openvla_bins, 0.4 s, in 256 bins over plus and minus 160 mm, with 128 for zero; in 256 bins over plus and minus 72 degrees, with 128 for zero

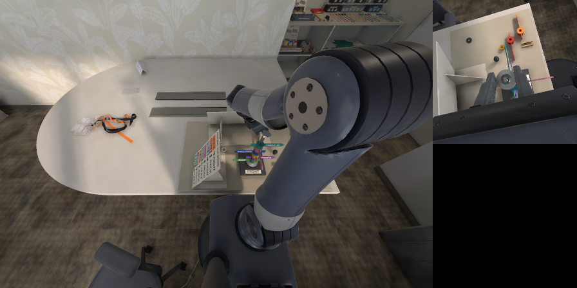R 216 -57 617, 63 40 66, 7 82 -56, 32. Base. Head 0 56. Camera 818, 0 -56 -83

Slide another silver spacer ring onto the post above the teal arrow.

128 133 134 128 128 128 3 128 128 128 128 128
